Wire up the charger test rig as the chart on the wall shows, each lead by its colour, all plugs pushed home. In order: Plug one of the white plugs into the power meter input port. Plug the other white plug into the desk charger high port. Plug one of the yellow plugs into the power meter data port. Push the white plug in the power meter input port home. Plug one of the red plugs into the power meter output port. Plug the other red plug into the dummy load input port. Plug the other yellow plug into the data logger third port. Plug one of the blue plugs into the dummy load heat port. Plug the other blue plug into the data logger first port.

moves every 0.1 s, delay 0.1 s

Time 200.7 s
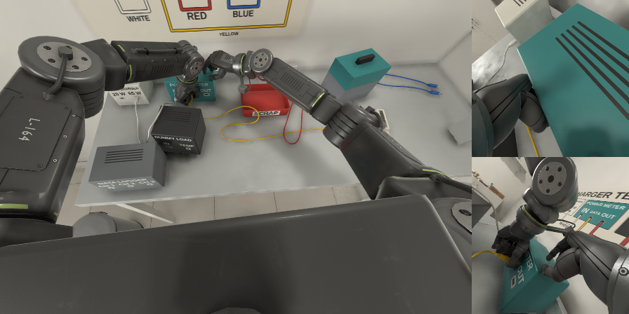C564 R476612383444580523426439529002t513530602i513553605m506537562r492534556l482533550e565588310 L459634376536592518593463504000t513471590i517455590m505464556r491466551l482466547e433554309 E493564

Lt502507501i497488501m500499506r500500504l500500501
Lt502505499i497491500m500500502r500500502l500500501
Li497492500l500500501
L498500499l500500501
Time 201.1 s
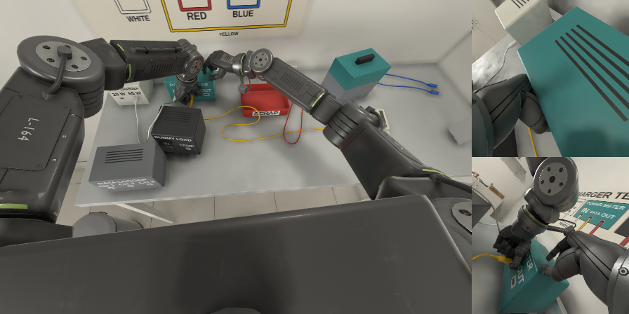C564 R476612382444580523426439529002t514530602i513553605m506537562r492534556l482533550e565588310 L459634376536592518593463503013t515479590i514444591m506464562r492466555l482466548e433554309 E493564

L498499496t501500500i498494501m499500501
Rt500469502 L498499491t501499499
L498499486t500499500
L497499484t499498500i498498500
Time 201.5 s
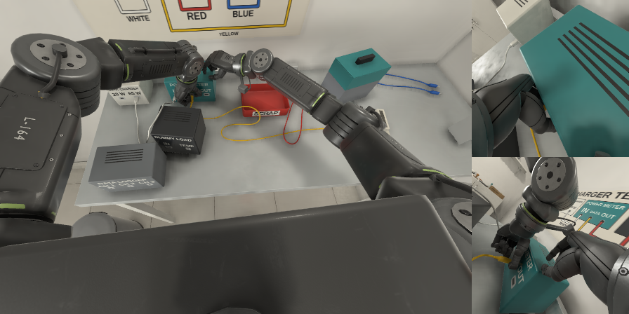C564 R476612382444580523426439529002t514530602i513553605m506537562r492534556l482533550e565588310 L459634374536592518593463503014t516479590i514441592m505464563r492466555l482466549e432553308 E493564

Rt499470503 L498500484t499498501i499500500
L498500487i499502500m501500500
L499500491i500503500
Rt500471503 L499500495i500504500
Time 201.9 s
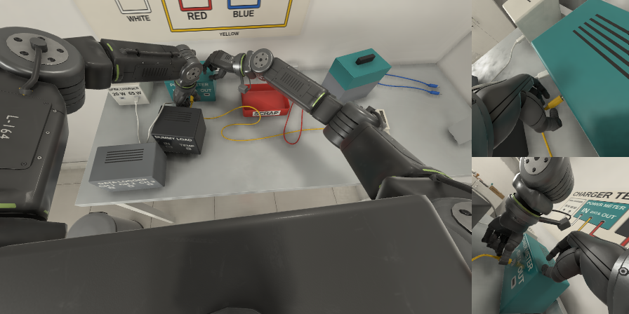C564 R476612382444580523426439529003t513530602i513553605m506537562r492534556l482533550e566588310 L459633369536591518593463503012t515477590i514441592m505464563r492466555l482466549e427550307 E493564

hold
hold
Rt500471503 Li500501500
Rt500472503
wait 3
L500500499
Rt499472503 L501500499
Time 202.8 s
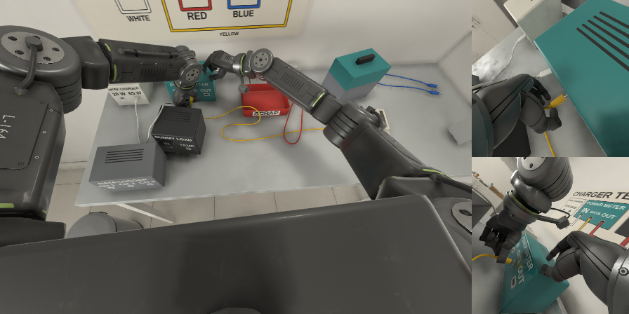C564 R476612382444580523426440529002t513530602i513553605m506537562r492534556l482533550e566588310 L459633369536591518593463504010t515476591i514444592m506464563r492466555l482466549e427550307 E493564

hold
Rt499473503
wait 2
R498510499 L500501499
R498511499 L500501498t500498500i500503500l501501501
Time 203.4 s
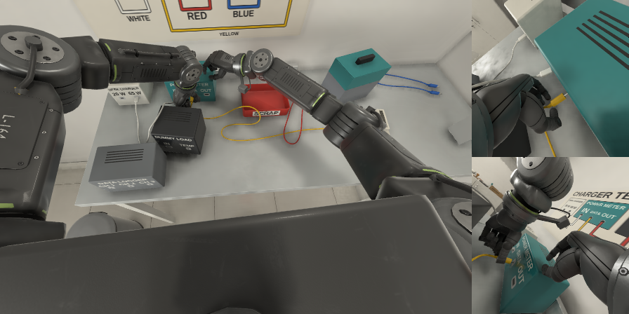C564 R476612382444580523426440529002t513530602i513553605m506537562r492534556l482533550e566588310 L460633369536591518593463504010t515476591i514444592m506464563r492466555l482466549e427550307 E493564

R498512499 L500501498t500496500i501505500
R498513499 Li501505500
Rt499473504 L499501500t500497500i501505500
R498512499 Li500505500
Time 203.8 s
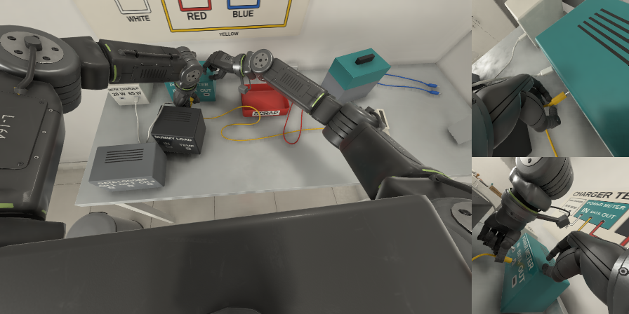C564 R476613383444580523426439529001t513531602i513553605m506537562r492534556l482533550e565589310 L460634368536592518593463503004t515473591i515449592m506464563r492466555l482467550e427550308 E493564

Lt500498500i500505500
Rt499471504 Lt500498500i501505500
Rt499470504 Lt500497500i501505499
Rt499469504 Lt500496500i500501500
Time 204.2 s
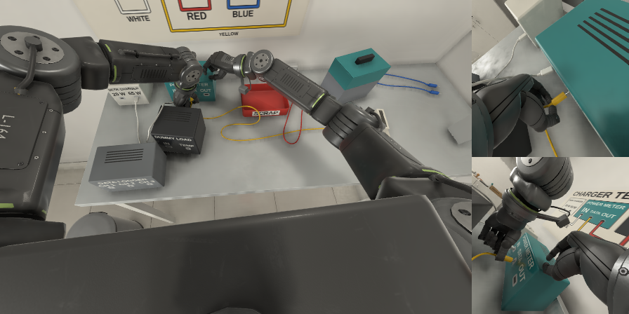C564 R477613383444580523426439529000t513533602i513553605m506537562r492534556l482533550e565589310 L459634368536592518593463504000t515471591i516454592m506464563r492466555l482467550e427550308 E493564

Lt500498498i500503498
Lt501492495i502509494m500500498r500499498l500500498
Rt499468503 Lt502488492i503514491m500500497r500500497
Rt499467503 Lt502487493i503514491
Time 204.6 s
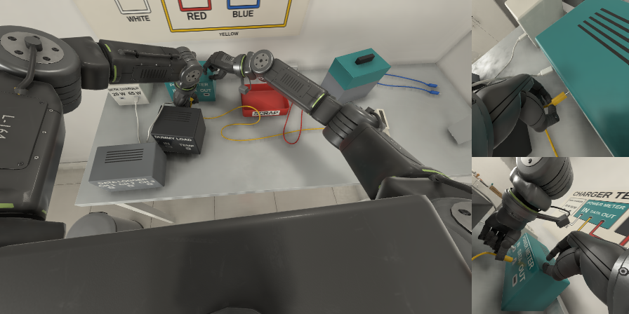C564 R477613383444580523426439529000t513533602i513553605m506537562r492534556l482533550e565589310 L459634368536592518593463504000t515469590i516456591m506464562r492466554l482467549e427550308 E493564

L498501501t501491496i502509495m500500497r500500498l501500498
Lt500495498i501506497m500500497r500500498
Lr500500498l501499498
Lt501494497m500500497r500500498l500500498
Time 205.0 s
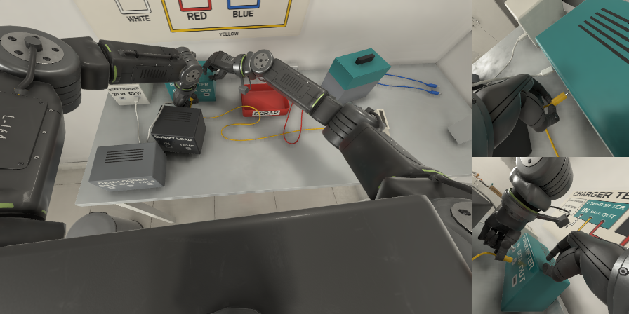C564 R477613383444580523426439529000t513532601i513553605m506537562r492534556l482533550e565589310 L459634368536591518593463504000t514470590i516456592m506463558r492466552l483467547e427550308 E493564

Lr500500498l500500498
hold
Lm500500498r500499498l500499498
Lt501491496i502509495
R497513499 Lt501490495i502510494m500499498
L499500502t501489495i502511493r500499499l500499499
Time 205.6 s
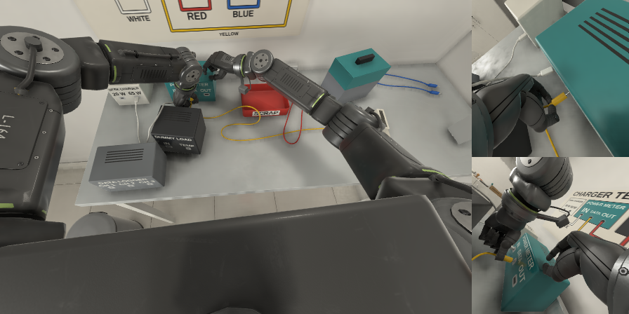C564 R477613383444580523426439529000t513532601i513553605m506537562r492534556l482533550e565589310 L459634368536591518593463504000t514470590i516456592m506463554r492466548l482466543e427550308 E493564

L499500504t501490495i502510493
Rt500467504 L500500506t502489495i502511493
L500501507t502487493i502513491r499499499
L499501507t502485491i503515489
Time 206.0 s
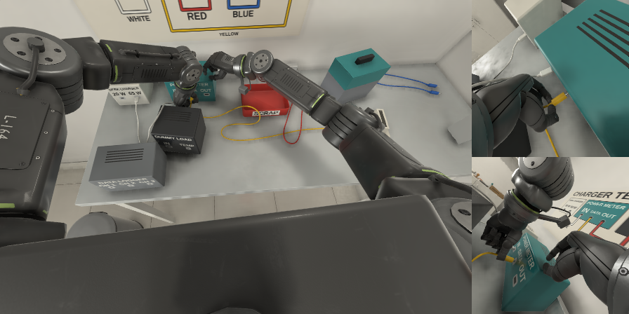C564 R477613383444580523426439529000t513533601i513553605m506537562r492534556l482533550e565589311 L459634369536592518593463504000t514469590i516456592m506462553r492465547l482465543e427550308 E493564

L498500507t503483490i504516487
L498500507t504482489i504518486
Lt504481488i505520484
Rt501466504 L499500506
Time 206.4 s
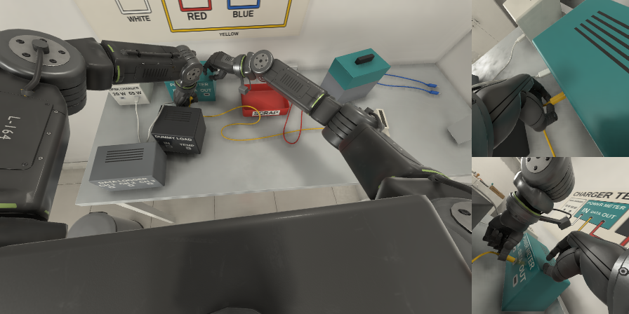C564 R476613383444580523426439529000t512533601i513553605m506537562r492534556l482533550e565589311 L459634370536592518593463504000t514465588i516459591m506462553r491464547l482465543e428551308 E493564

Lt504482489
Lt504482488i504518485
Rt502466504
Lt505482487i505519484
Li505519483
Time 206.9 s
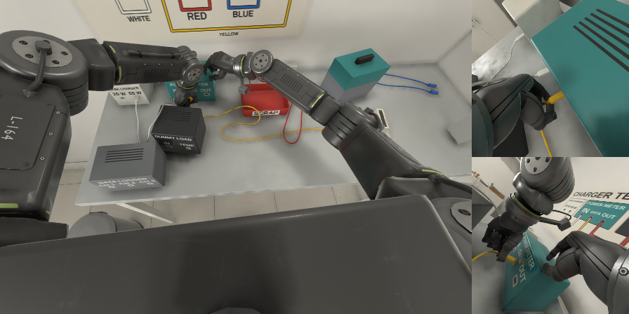C564 R476613383444579523426439529000t512533601i513553605m506537562r492534556l482533550e565589311 L460634370536592518593463504000t513465589i516459591m506462553r491464547l482465543e428551308 E493564

R498513500 Lt505481487
R498514500
R498515500 L498498507
L498498508
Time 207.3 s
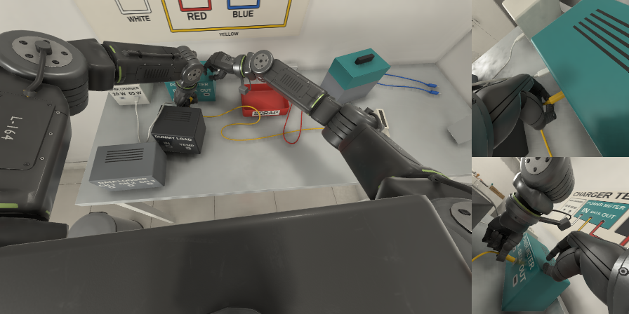C564 R477613383444579523426439529000t513533601i513553605m506537562r492534556l482533550e565589311 L460634370536592518593463504000t512464589i516459591m506462553r491464547l482465543e428551309 E493564

Rt502465504 L498498509
Rt502464504 L497498510
L497498510
Rt503463503 Lt506481486i505519482
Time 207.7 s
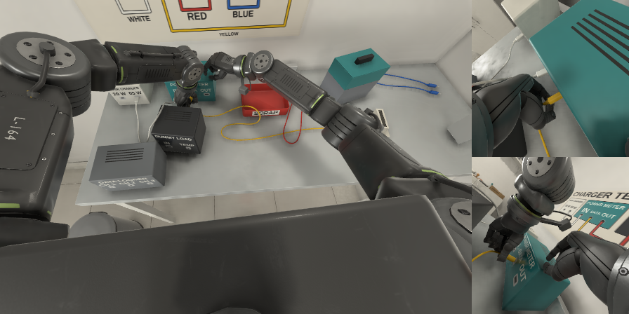C564 R477613383444579523426439529000t513534601i513553605m506537562r492534556l482533550e565589311 L460635371536592518593463504000t511462589i516460591m506462553r491464547l482465543e429552309 E493564

L497494506i504514485
hold
Rt502462504 Lt504506503i499493502m500500502r500500501l500500501
Rt501462504 Lt508487489i504514485m500501503r500500502l500500502
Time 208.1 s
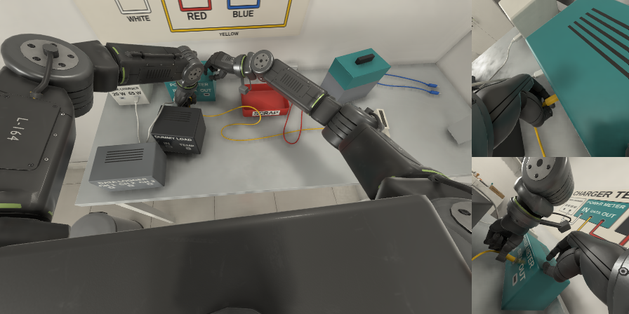C564 R477613383444580523426439529000t514534600i513553605m506537562r492534556l482533550e565589310 L460635372536592518593463504000t510457587i517464590m506462552r491464547l482465543e429553308 E493564

Rt501463504 Lm500501502r500500501l500500501
Rt502462503 Lt509486488
Lt509487489m500500501r500500499l500500499
Lt509485488i504515483
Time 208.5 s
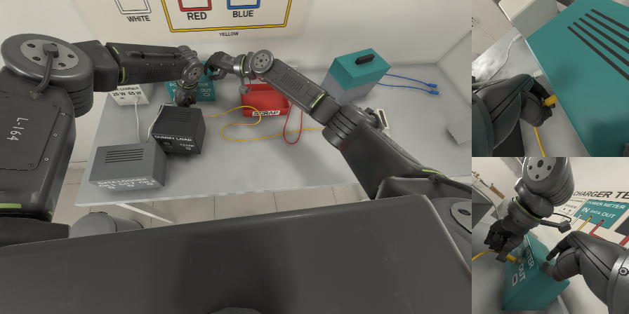C564 R477613383444580523426439529000t514533601i513553605m506537562r492534556l482533550e565589310 L460635372536592518593463504000t509457587i517464590m506463552r491464548l481465544e430553308 E493564

Rt503461503 L497495503t509485487i504515482r500499499
Rt501462504 L497495502t509488490i504513486
Lt505500497i501501495m500502503r500501502l501501503
Lt503513503i498487501m499500506r501503504l501502504
Rt502461503 L497495502t504519504i497482502m499501506r500501504
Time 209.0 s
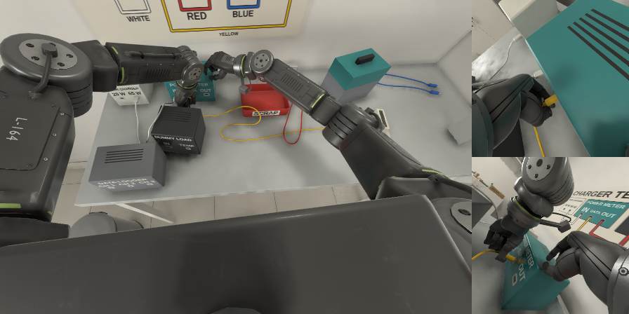C564 R477613383444580523426439529000t514534601i513553605m506537562r492534556l482533550e565589310 L460635371536592518593463504000t509458587i517462590m506463553r492465550l482466545e429552308 E493564

Lt505518503i498482501m499500507r500501503
Rt502460503 Lt506512501i499487499m500500504l500500501
Li500496500m500500502r500500502l500500501
Lt501501500i500501500m500500503r500500502l500500501
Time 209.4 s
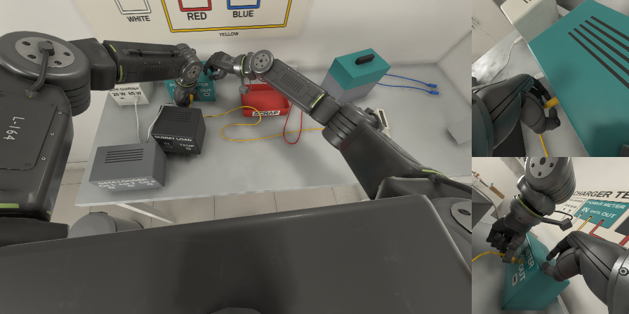C564 R477613383444580523426439529000t514534601i513553605m506537562r492534556l482533550e565589310 L459634372536591518593463504010t514476591i515443591m505463560r492466552l482467547e429552308 E493564

L499501499t500499500l500500501
Rt502460503 L499501495r500500502l501500501
Rt502459503 L499501493l501500501
L498500492l500500502e491501498
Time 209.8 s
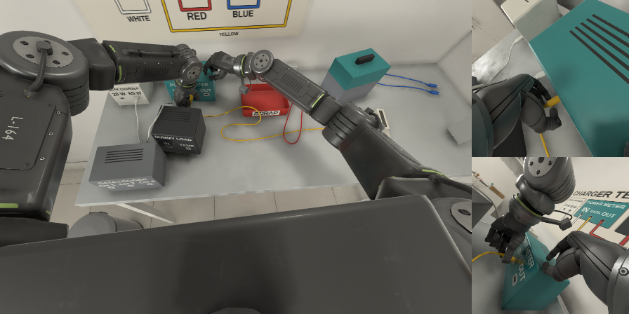C564 R477613383444580523426439529000t514534601i513553605m506537562r492534556l482533550e565589310 L459634371536592518593463503009t514476591i515445591m505463562r492466555l482467549e428552308 E493564

L498499494l500500501e492501498
Le494502498
L499500499
hold
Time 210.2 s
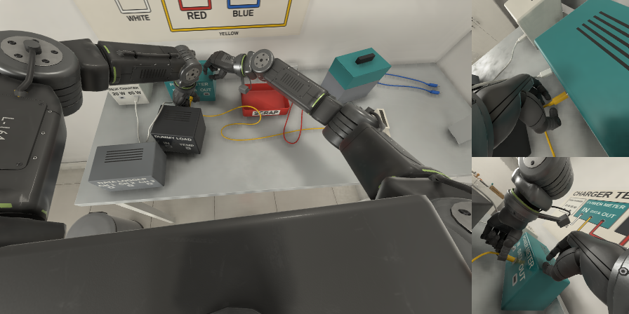C564 R477613383444580523426439529000t514533601i513553605m506537562r492534556l482533550e565589311 L459633369536592518593463503009t514476591i515445591m505463562r492466555l482467550e426551307 E493564

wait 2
L498500501
L497500501
hold
L497500501
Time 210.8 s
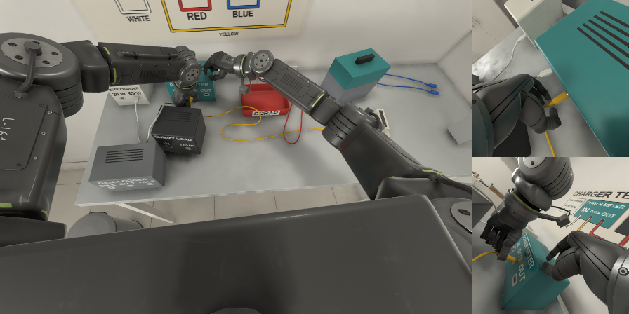C564 R477613383444579523426439529000t514533601i513553605m506537562r492534556l482533550e565589310 L459633369536592518593463504009t514476591i515445591m505463562r492466555l482467550e426552307 E493564

Lt500498500i500502500
Rt501459503 Lt500496500i500505501
L498501501
Lt500497500i501505500
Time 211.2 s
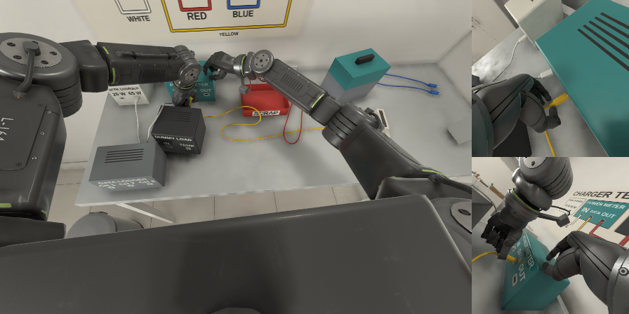C564 R477613383444579523426439529000t514533601i513553605m506537562r492534556l482533550e565589310 L458633369536592518593463503005t514473591i515448592m505463562r492466555l482467550e425551307 E493564

Li501504500
Lt500503499i500501499
Lt501497497i501505497m500500499r500500499l500500499
Lt501488494i502512493m500500497r500500497l500500498
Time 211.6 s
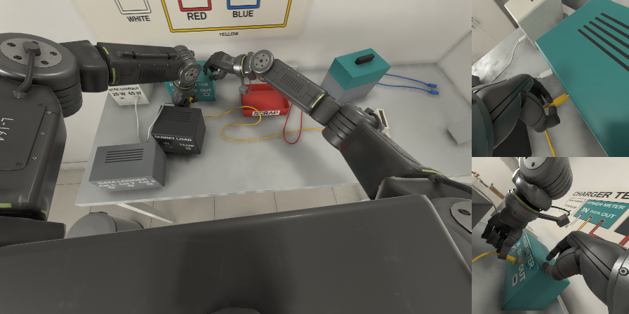C564 R477613383444579523426439529000t514534601i513553605m506537562r492534556l482533550e565589310 L458633369536592518593463503003t514473590i515452592m505463562r492466555l482467550e425552307 E493564

Lt502482490i503517489l501500498
Lm500500497l501499498
Lt502488494i502510494m500500497r500500498l501499498
Lt501490495i501509495r500500498
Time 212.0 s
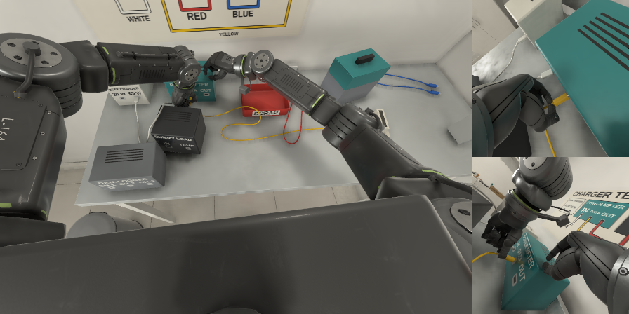C564 R477613383444579523426439529000t514534601i513553605m506537562r492534556l482533550e565589310 L458633369536592518593463504000t515469589i516456590m505463558r492466552l483467547e425552307 E493564

Lt501492497i501508497m500500497r500500498l500500498
L499500502t501494498i501506498r500500498l500500498
Lt501496498i500505498m500500498r500500498
L500501504t500496498i499504498m500500498r500500498l500499498
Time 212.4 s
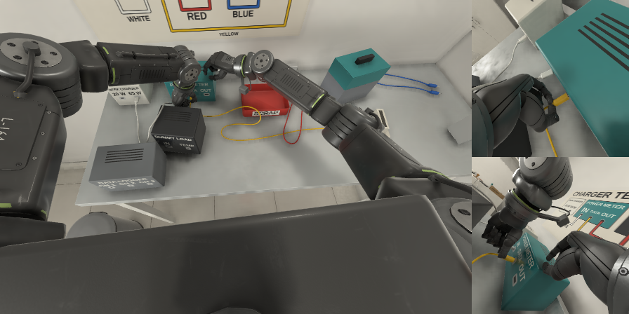C564 R477613383444579523426439529000t514533601i513553605m506537562r492534556l482533550e565589310 L458633369536592518593463504000t514469590i517456591m505463556r492466550l482466545e425552307 E493564

L500501505t500497499i500503499m500499499r500499499l500499499
Rt502459502 L500501505t501498499m500500501l500500501
L499501505i500502499m500500502r500499501
L499501506m500500503r500500502l500501502
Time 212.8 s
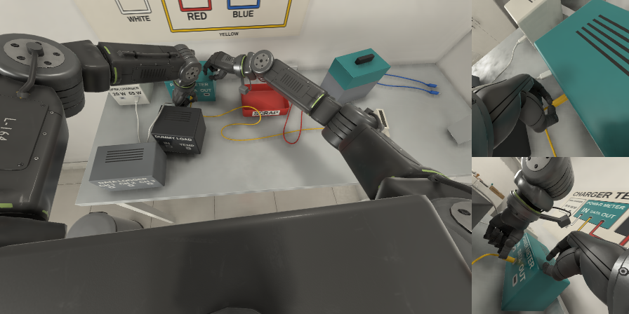C564 R477613383444579523426439529000t513533601i513553605m506537562r492534556l482533550e565589311 L458633370536592518593463504000t514470590i516456592m505463555r492465549l482466544e426552308 E493564

Rt503460503 Lt501499500i500501500m500500503r500500503l500501502
Rt504460503 L499501506m500500503l500500502
Rt505460503 Lm500500503r500501502l500500502
Lr500501502
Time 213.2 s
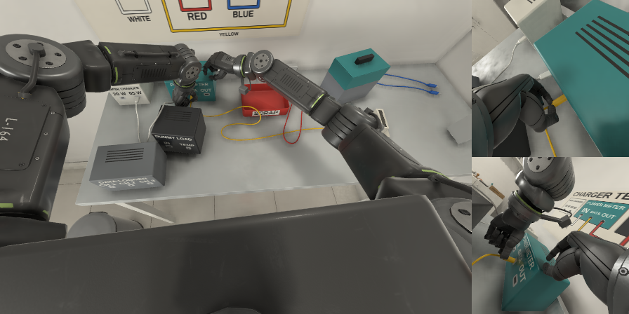C564 R477613383444579524426439529000t513533602i513553605m506537562r492534556l482533550e565589311 L458633371536592518593463503000t514470590i516455592m505463558r492465552l482467547e426552308 E493564

Rt505459502
Lm500500501l501500501
Lm500500501r500500501
Rt505459502
L499502506m500500501
hold
L500502507
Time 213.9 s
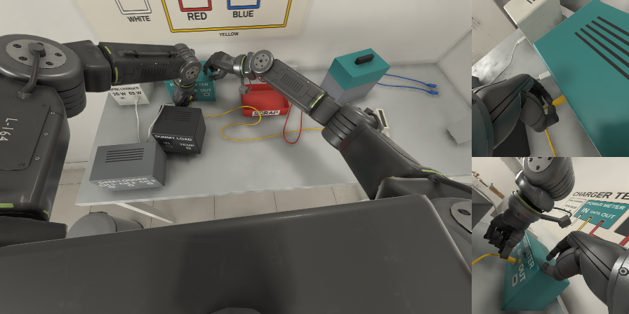C564 R477613383444579524426439529000t514533601i513553605m506537562r492534556l482533550e565589311 L458633371536592518593463504000t514470590i516455592m505464561r492466554l483467549e427552308 E493564

Rt506459502 L500501508
L500501509t501500500
hold
hold
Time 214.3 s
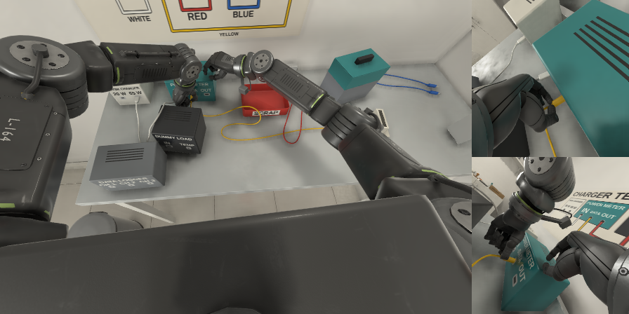C564 R477613384444579524426439529000t513533601i513553605m506537562r492534556l482533550e565589311 L459633371536592518593463504000t514469590i516455592m505464561r492466554l483467549e427553309 E493564

hold
Rt507459502 L500501507
Rt508459502 L499501504
L499501503
L499501502t501499500i501503499l500500501
L500501502t501496498i501505497m500500499l500501500
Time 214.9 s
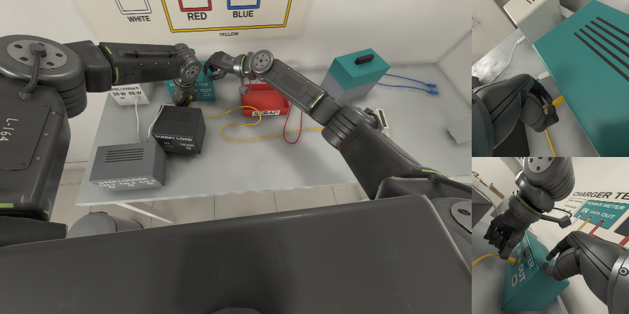C564 R477613383444579524426439529000t515533602i513553605m506537562r492534556l482533550e565589311 L458633371536591518593463504000t514470590i516455592m505464561r492466554l482467549e426552308 E493564

Rt506459502 Lt502493497i502508496m500500497r500500498l500500498
Rt505459502
Lm500500497r500500498
Lm500500497r500500498l500500498
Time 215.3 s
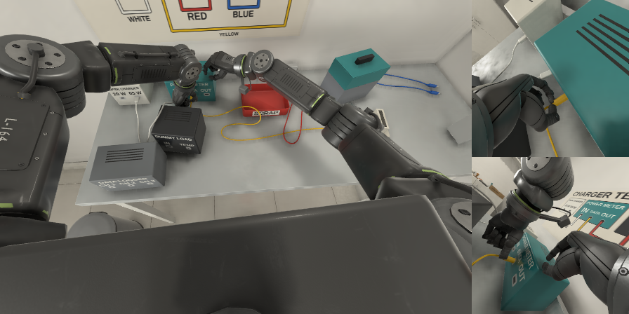C564 R477613383444579524426439529000t514533602i513553605m506537562r492534556l482533550e565589311 L459633370536592518593463504000t516470591i520456593m505464558r492466552l482467547e426552308 E493564

Lr500500498
L500500505m500500497r500500498l500499498
L500501504
L500501503r500500498l500499498
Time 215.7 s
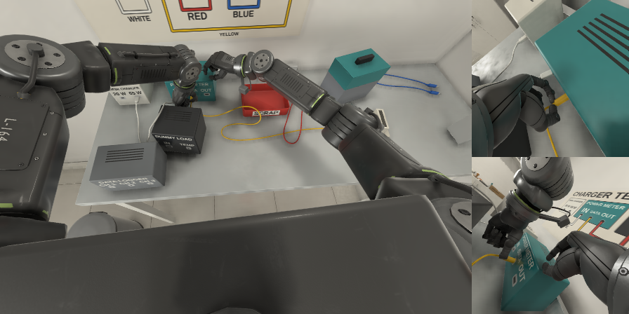C564 R477613383444579524426439529000t514533602i513553605m506537562r492534556l482533550e565589311 L458633370536592518593463504000t516470591i520456592m505463554r492466550l482466545e426552308 E493564

Lm500499499
L500501503
Rt505459502 Lm500499499r499499499l500499499
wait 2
Lt499493497i497506496
Lt499498498i496500498m500501504r500500502l500500502
Lt499503500i495493499m500502507r500501505l501503504
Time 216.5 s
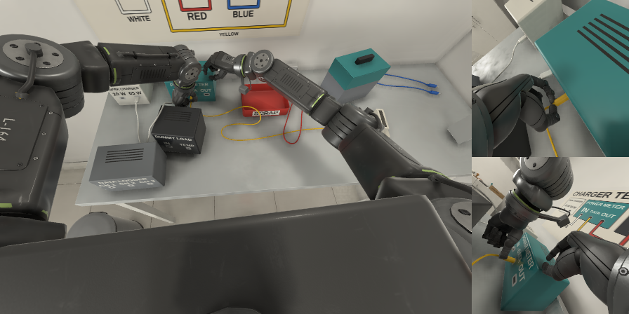C564 R477613383444579523426439529000t514533602i513553605m506537562r492534556l482533550e565589311 L458633370536591518593463504000t515470591i519456592m505462553r491466548l482465543e426552308 E493564

Rt504459502 Lt500505500i497491499m500500506l501502506
Lt500506501i498491500m500500505
Rt503459502 Lt500503500i499496500m500500504r500500502l500500503
Lr500500502
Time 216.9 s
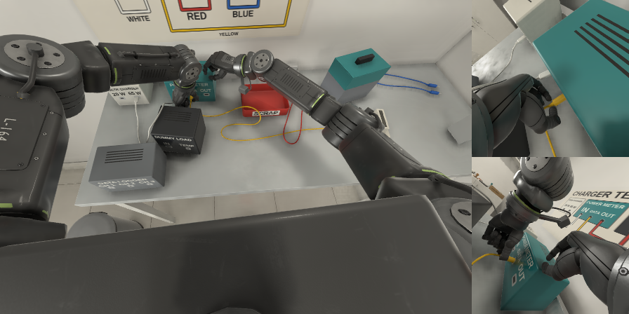C564 R477613383444579523426439529000t515533601i513553605m506537562r492534556l482533550e565589310 L459633370536592518593463504007t515475590i515447591m505463561r491467553l482467549e426552307 E493564

Rt502459502
L498499499r500500502
L497497498
Rt501459502 L496492497
L494485497
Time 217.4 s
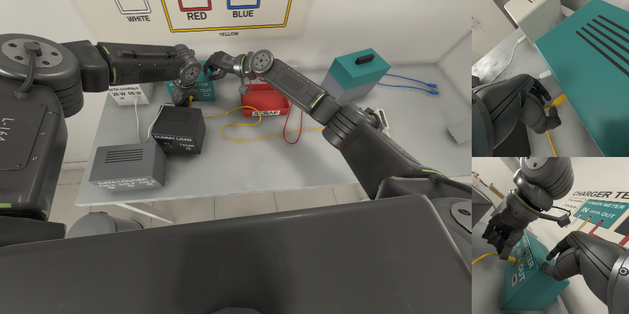C564 R477613383444579523426439529000t515533601i513553605m506537562r492534556l482533550e565589310 L458633369536592518593463503007t515475590i515446591m505464563r491467555l482467550e425552307 E493564

Rt501459502 L494476498
L493466502e491477496
Rt501459502 L490461504
Rt500459502 L484461504
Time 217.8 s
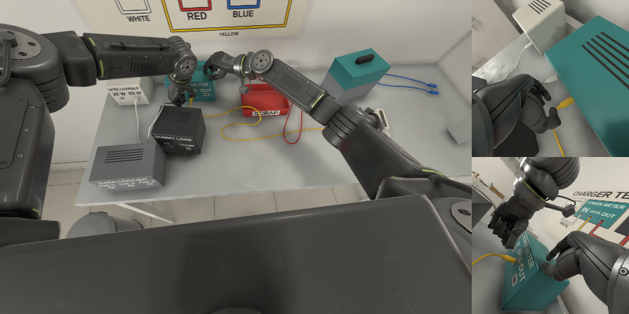C564 R477613383444580523426439529000t514533601i513553605m506537562r492534556l482533550e565589310 L457625369536591518593463503007t515475590i515446591m505464563r491467556l482467550e422547306 E493564

L480468502e488476493
L481476500e490477493
Rt498460502 L486485499
Rt497460502 L492493499
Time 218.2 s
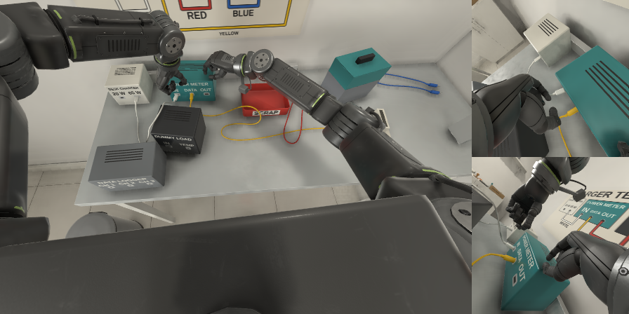C564 R477613383444580523426439529000t514533601i513553605m506537562r492534556l482533550e565589311 L451613369536591518593463503007t515475590i515446591m505464563r491467556l482467550e418538304 E493564

Rt496461502
hold
Rt497461503 L499501501
Rt496461503
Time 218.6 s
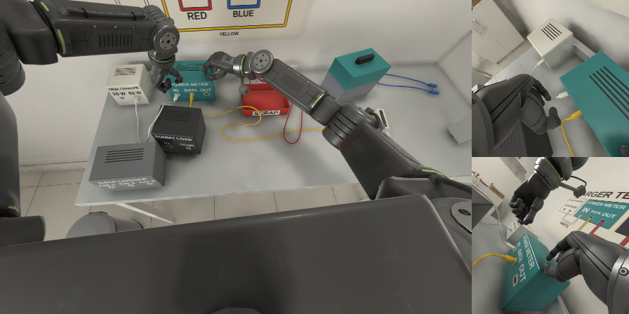C564 R477613383444580523426439529000t513533601i513553605m506537562r492534556l482533550e565589311 L450611369536591518593463503007t515475590i515446591m505464563r491467556l482467550e417536303 E493564

Rt498461503
hold
Rt498460502 L499501502
hold
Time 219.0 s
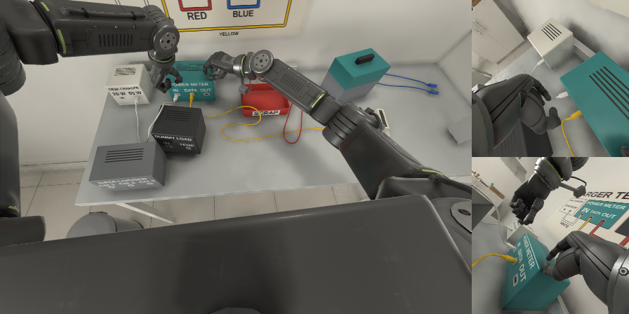C564 R477613383444580523426439529000t513534601i513553605m506537562r492534556l482533550e565589311 L450611369536591518593463504007t515475590i515446591m505464563r491467556l482467550e417536304 E493564

hold
hold
Rt497461502
Rt496462503
Rt497461503
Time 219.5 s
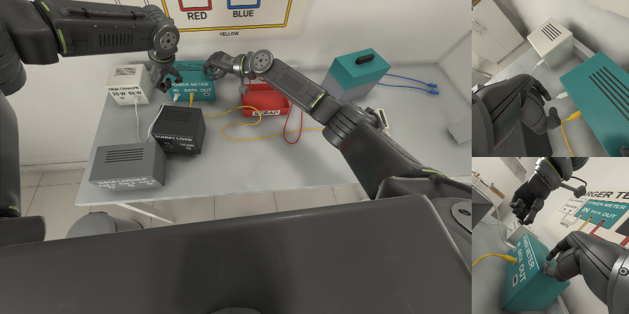C564 R477613383444580523426440529000t513533601i513553605m506537562r492534556l482533550e565589311 L450611369536591518593463504007t515475590i515446591m505464563r491467556l482467550e417536303 E493564

hold
hold
L498503502500500499500
L497505502500500497500
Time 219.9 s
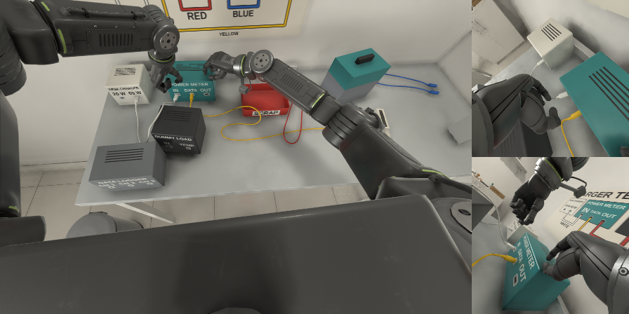C564 R477613383444580523426439529000t513534601i513553605m506537562r492534556l482533550e565589311 L450611369536591518593463503007t515475590i515446591m505464563r491467556l482467550e417536303 E493564

Rt497460502 L491509501500501494500
L484514500499502490500
Rt497459502 L477520499499503485500
L473525499499504482500
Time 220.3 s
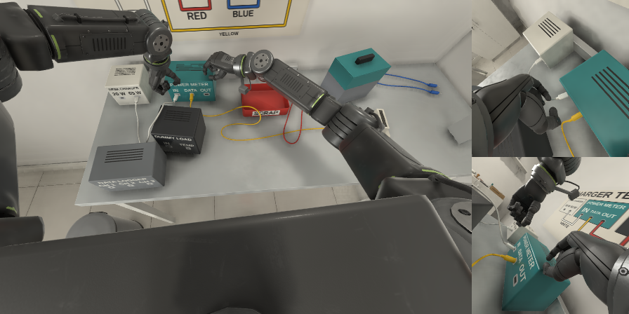C564 R477613383444580523426439529000t513533601i513553605m506537562r492534556l482533550e565589311 L447614369543589517590456502007t515475590i515446591m505464563r491467556l482467550e414538302 E493564

Rt498460502 L473525500500504481500
L478524501501503484500
L488522501501502488500
Rt495462502 L499521500
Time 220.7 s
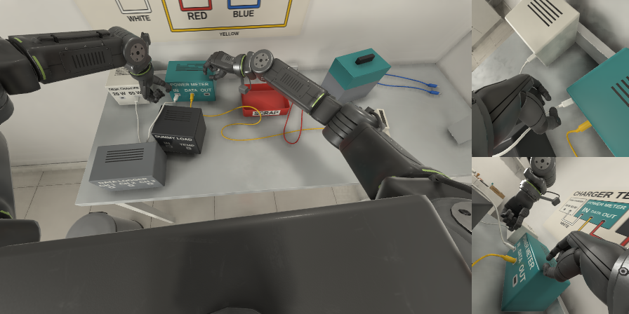C564 R477613383444580523426440529000t513532601i513553605m506537562r492534556l482533550e566589311 L439623369562577515578437499007t515475590i515446591m505464563r491467556l482467550e403548297 E493564

Rt493462502 L505519500e504510504
Rt497462502 L508517501e507507505
L506513502e507504505
Rt498461503 L504510502
